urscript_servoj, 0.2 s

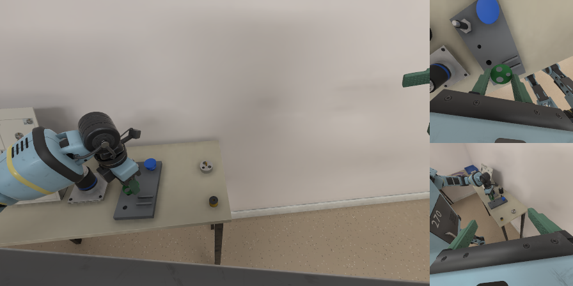R joints 62 87 -34 116 -35 62 -52, 365 -285 434, 24 88 -41, 97 -24 4, 110. L joints 51 50 -50 113 -116 101 18, 394 275 98, 0 0 -100, -53 -85 0, 45. Torso joints 515. Base. Head 4 46. Camera 96 6 601, 69 5 -72, 7 -100 0
servoj([1.0801, 1.5215, -0.5886, 2.0259, -0.6059, 1.0782, -0.9158]) # right
rq_move(0) # right
servoj([0.8904, 0.8733, -0.8722, 1.9758, -2.0213, 1.7609, 0.3149]) # left
rq_move(150) # left
set_torso([0.515])
set_base([0.000, 0.000, 0.0000])
set_head([0.0698, 0.8022])

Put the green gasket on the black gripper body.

servoj([0.8867, 0.9016, -0.8110, 1.9624, -1.9996, 1.7952, 0.5391]) # left
rq_move(172) # left
